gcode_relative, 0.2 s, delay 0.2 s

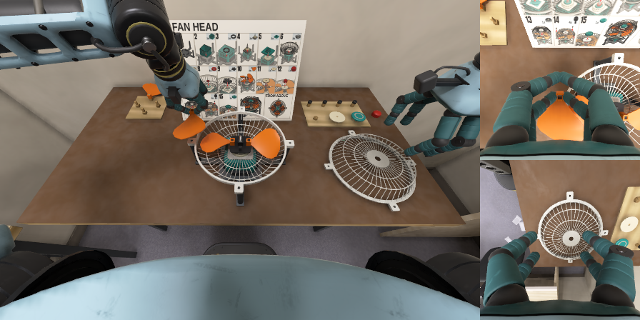R 345 -350 195, 0 0 -100, 100 -1 0, 65, tips 18 -41 131, 19 41 131, -19 41 131, -19 -42 131. L 474 126 167, 40 0 -91, 0 -100 0, 0, tips 18 5 128, 19 -5 127, -19 -11 130, -19 11 130. Base. Head 0 57. Camera 122 -1 444, 54 0 -84, 0 -100 0

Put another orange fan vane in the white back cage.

T1 G91 G1 X0.0 Y0.0 Z0.0 A0.0 B0.0 C0.0 S65.1
T2 G91 G1 X-25.1 Y-39.3 Z-5.6 A0.3 B0.1 C-0.3 S0.0
